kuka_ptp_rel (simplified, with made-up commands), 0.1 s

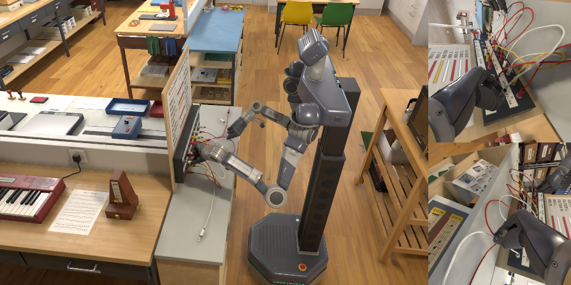R joints 26 -14 -4 117 47 -74 -120, 417 -190 48, 70 -11 -71, 16 99 0, 0, tips 15 39 125, 17 53 126, 6 45 63, -10 43 56, -22 42 51. L joints 55 44 -58 97 70 -69 -90, 561 188 171, 70 -1 -71, 2 100 0, 0, tips 15 -36 123, 17 -57 125, 6 -44 68, -10 -40 60, -21 -40 54. Torso joints 664. Base. Camera 316 1390 1222, 9 -79 -61, -99 -11 -1

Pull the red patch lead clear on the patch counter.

R: PTP_REL {A1 -0.02, A2 0.07, A3 -0.03, A4 -0.07, A5 -0.03, A6 0.01, A7 0.04}
L: PTP_REL {A1 -0.62, A2 0.37, A3 0.25, A4 -0.89, A5 0.19, A6 0.40, A7 -0.38}
L: GRIP(0.4)
L: SET_middle({middle_x 0.0, middle_y -0.1, middle_z -1.5})
L: SET_ring({ring_x 0.0, ring_y -0.5, ring_z -1.4})
L: SET_little({little_x 0.3, little_y -0.9, little_z -1.6})
SET_base({forward -0.3, left 0.0, turn_left 0.04})
